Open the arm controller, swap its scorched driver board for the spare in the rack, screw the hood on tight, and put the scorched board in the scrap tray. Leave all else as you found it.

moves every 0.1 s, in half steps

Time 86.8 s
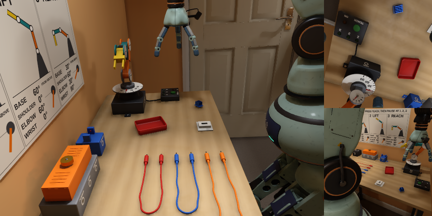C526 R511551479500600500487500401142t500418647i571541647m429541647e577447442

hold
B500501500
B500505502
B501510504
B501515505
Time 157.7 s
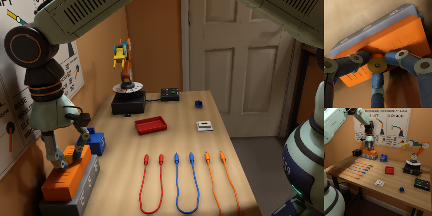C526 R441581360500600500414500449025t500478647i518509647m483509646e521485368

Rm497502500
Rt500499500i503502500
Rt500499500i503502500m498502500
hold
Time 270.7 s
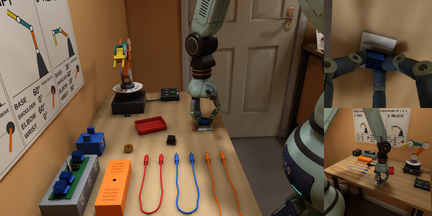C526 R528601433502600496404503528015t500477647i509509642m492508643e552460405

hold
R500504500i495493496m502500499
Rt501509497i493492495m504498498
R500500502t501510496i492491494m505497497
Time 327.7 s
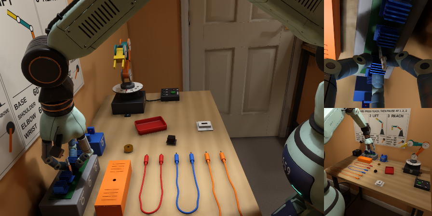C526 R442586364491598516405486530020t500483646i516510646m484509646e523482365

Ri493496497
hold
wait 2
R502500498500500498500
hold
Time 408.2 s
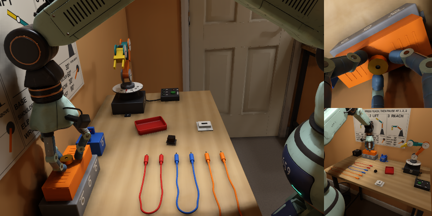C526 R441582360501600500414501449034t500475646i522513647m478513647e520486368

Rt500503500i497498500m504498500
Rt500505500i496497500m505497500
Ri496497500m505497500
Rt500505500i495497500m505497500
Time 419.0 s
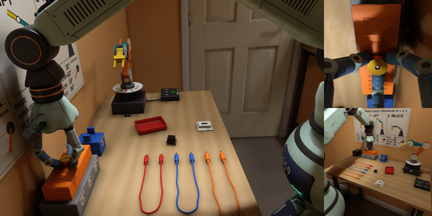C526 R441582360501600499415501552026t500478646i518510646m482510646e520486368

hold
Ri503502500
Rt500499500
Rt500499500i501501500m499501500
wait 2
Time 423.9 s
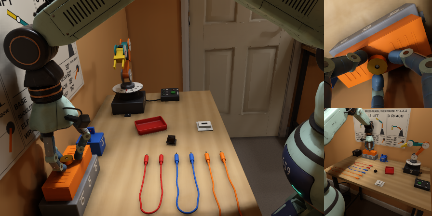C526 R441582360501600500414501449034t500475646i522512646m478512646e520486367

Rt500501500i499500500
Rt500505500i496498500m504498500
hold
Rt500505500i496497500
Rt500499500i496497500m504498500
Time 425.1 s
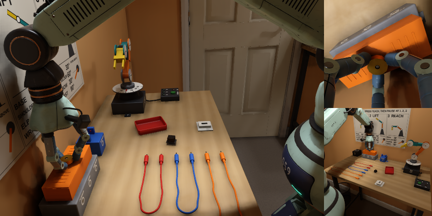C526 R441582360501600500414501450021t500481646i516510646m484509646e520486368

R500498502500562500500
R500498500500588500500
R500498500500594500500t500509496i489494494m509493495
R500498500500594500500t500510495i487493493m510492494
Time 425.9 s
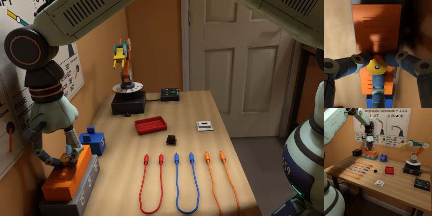C526 R441582360501600499414501552021t500481646i516509646m485510645e520486368

Rt500508496i491495495m508494495
Ri491495496m507494496
Rt500504499i496497498m504497498
Rt500500501i499500500m501500500
Rt500498500i502501500m498501500
Rt500496500i503502500m497502500
Rt500497499
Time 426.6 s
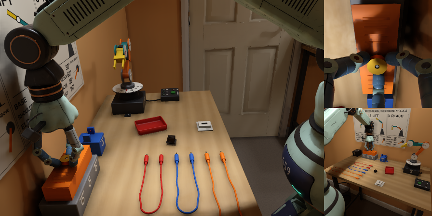C526 R441582360501600499415501552026t500478647i518511646m483511646e520486368

Ri502501500m498501500
Rt500499500i502501500m497501500
Rt500499500i502501500
Ri502501500
R500502498m498500500
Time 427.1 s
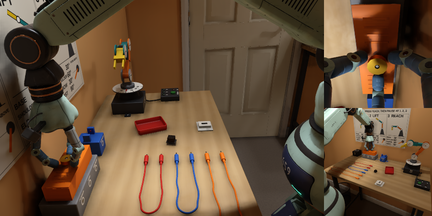C526 R441582360501600499415501552033t500475646i521512646m479512646e520486368

R500502498500474500500m499500500
R500500500500436500500m499500500
R500500500500414500500m500500501
R500500500500406500500
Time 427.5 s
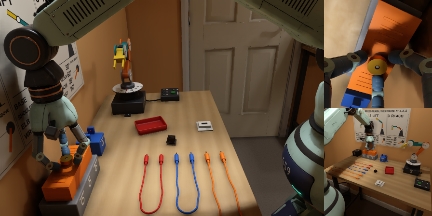C526 R441582360501600500400501505034t500475646i521513646m478512646e520486368

R500500500500406500500
R500500500500406500500i501500500
R500500500500430500500
R500500500500470500500
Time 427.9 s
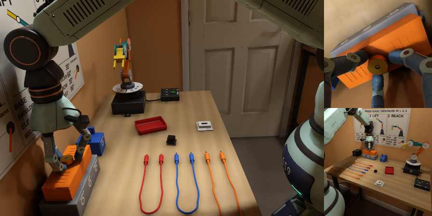C526 R441582360501600500414501450034t500475646i522513646m478512647e520486367

hold
R500500500500500500500m501499500
Rt500504500i496498500m505497500
hold
Rt500504500m505497499
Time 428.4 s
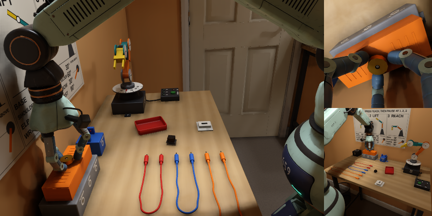C526 R441582360501600500414501449028t500478646i520511646m481510647e520486367

Rt500504500i496498500m504498499
Rt500499500i496498500m503499500
Rt500501499i499499499m502499499
Rt500506497i493496496m508495496
Rt500512496i488493494m513492493
R500498500t500512496i487493494m514492493
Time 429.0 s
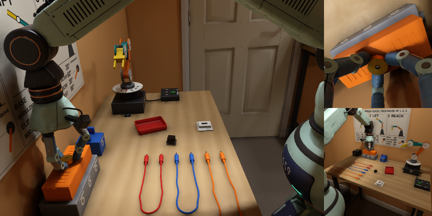C526 R441582360501600500414501449023t500479646i517510646m484509646e520486367

hold
R500498500500524500500
R500498500500564500500t500508496i491495495m511493494
R498498500500588500500
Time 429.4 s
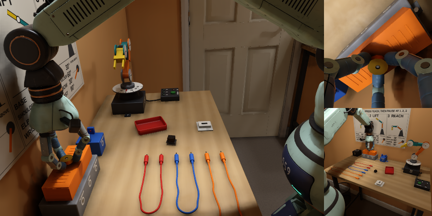C526 R441582360501600500402501479022t500480646i517509646m485509646e520486368

R498498500500594500500i489495495
R500498500500594500500t500510495i488495494m513491493
R500498500500592502500t500511495i487495494m514491492
R498498498500568502500t500505498i494497497m507496497
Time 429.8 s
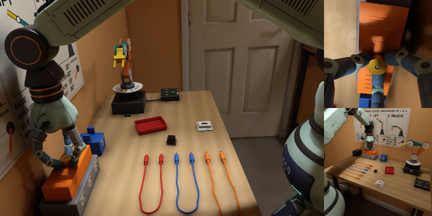C526 R441582360501600499411501546021t500480646i517509646m484509646e520486368

R498498498500530500500t500499500i501500500m500501500
Rt500497500i503501500m498501500
Rt500496500i504502500m497502500
R500500500
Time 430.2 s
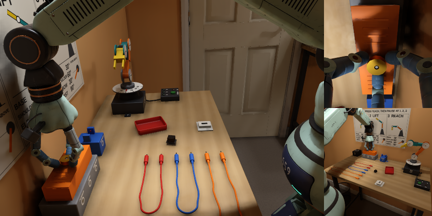C526 R441582360501600499415501552028t500477646i520510646m481511647e520486368

hold
Ri501501500m497501499
Ri501502501m497501500
Rt500499500
hold
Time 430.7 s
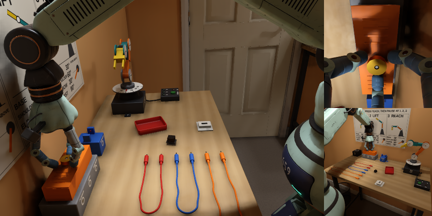C526 R441582360501600499415501552033t500475646i521512646m478512646e520486368

R500500500500476500500
R500500500500436500500
R500500500500412500500
R500502500500406500500
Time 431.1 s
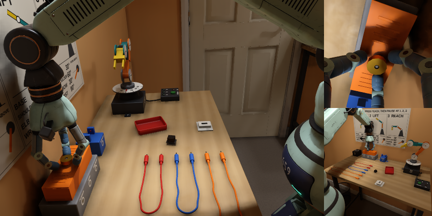C526 R441582360501600500403501523034t500475646i521512647m478512647e520486368

R500502500500406500500
R500500500500406500500
R500500500500432500500m500501500
R500500500500470500500
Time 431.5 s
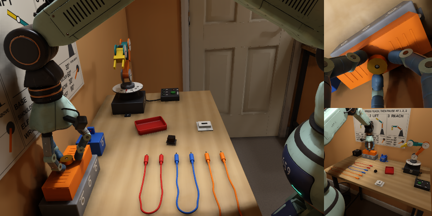C526 R441582360501600500412501452034t500475646i521512647m478512647e520486368

hold
Ri499500500m501499500
Rt500504500i496498500m504497500
hold
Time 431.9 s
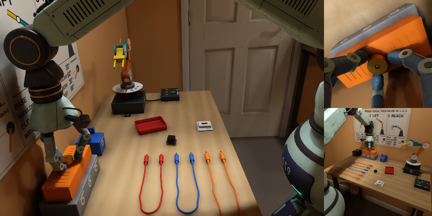C526 R441582360501600500414501449032t500475646i520512647m479512647e520486368

Rt500504500i496497500m505498500
Rt500504500i496498500m505498500
Rt500501500i498499499m502499499
Rt500506498i492495496m508495496
Rt500510495i486492492m513492492
Rt500512494i485491491m515491491
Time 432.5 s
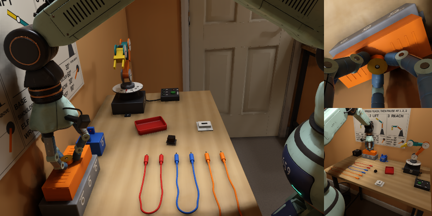C526 R441582360501600500414501449022t500480646i516509646m484509646e520486368

Rm514492492
Rm514493493
R500498500500524500500i486492492
R500498500500564500500
R500498500500588500500
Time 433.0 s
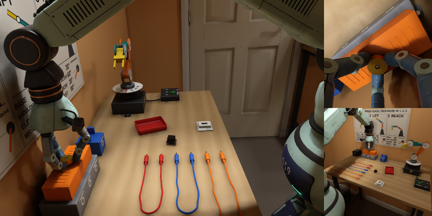C526 R441582360501600500405501470021t500480646i516509646m484509646e520486368

R500498500500592500500
R500498498500594500500
R500498498500594500500
R500498498500570500500
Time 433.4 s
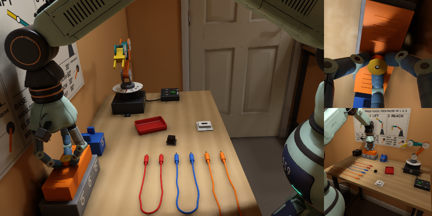C526 R441582360501600500409501540021t500480646i516509646m484509646e520486368

R500498498500530500500
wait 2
Rt500507497i490494495m510495495
Rt500502499i497498499m503498499
Rt500499500i501501500m499501500
Rt500497500i503502500m497502500
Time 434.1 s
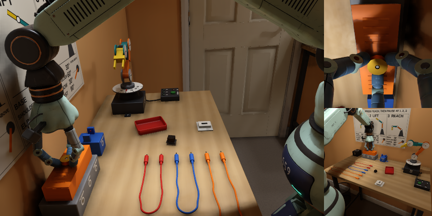C526 R441582360501600500415501552025t500479646i517510646m482510646e520486368

Rt500497500
hold
R500500500t500500499
Rt500501500
hold
Rt500499501i502501500m498501500
R500500500500490500500i503501500
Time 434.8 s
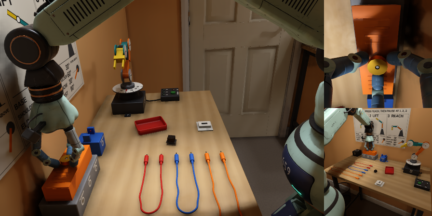C526 R441582360501600499415501552029t500477646i519512646m480511646e520486368

R500500500500456500500t500498501m498502501
R500498500500422500500i502501501
R500500500500410500500
R500500500500408500500t500499500
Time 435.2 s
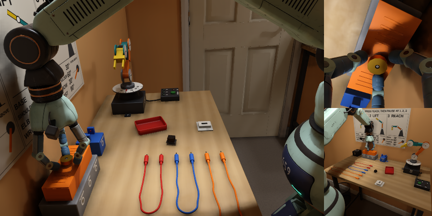C526 R441582360501600500400501505034t500475647i522513647m478513647e520486368

R500500500500406500500
R500500500500414500500
R500500500500450500500
hold
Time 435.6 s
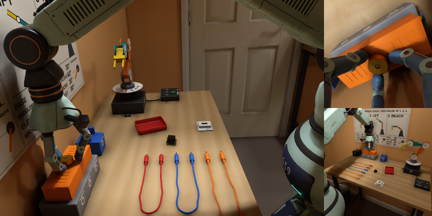C526 R441582360501600500413501450035t500475647i522513647m478513647e520486367

R500500500500498500500
Rt500505500i495497500m505497500
hold
Rt500505500i495497500m505497500
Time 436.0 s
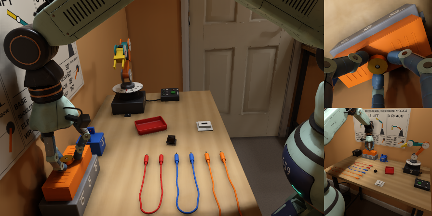C526 R441582360501600500414501449028t500478647i519511647m481511647e520486367

Rt500503500m502499500
Rt500505498i494496497m506496497
Rt500509496i488493494m512493494
Rt500513493i483490490m517490490
R500500502t500512494i484491491
Rm515491491
Ri486491492
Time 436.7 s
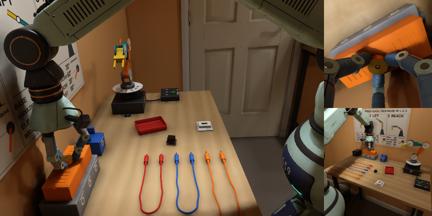C526 R441582360501600500414501449021t500481646i516510646m485510646e520486368

R500498500500508500500
R500498500500544500500
R500498500500578500500
R500498500500592500500m513490492
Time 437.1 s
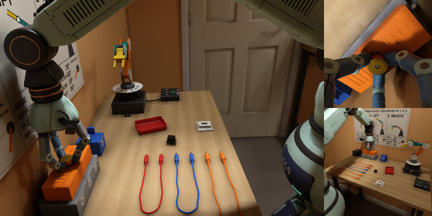C526 R441582360501600500401501487021t500481646i516509646m485510646e520486368

R500498500500596500500
R500498500500596500500
R500498498500584500500t500508497i489494495m509493495
R500498498500552500500t500503499i497498499m503498499
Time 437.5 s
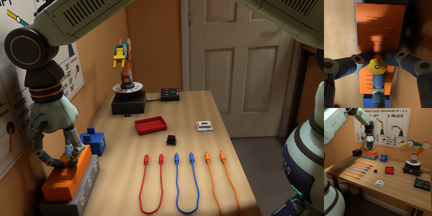C526 R441582360501600499413501550021t500481646i516509646m485510646e520486368

R500498500t500499500i501501500m499501500
Rt500497500i503501500m498502500
Rt500496500i504502500m497502500
hold
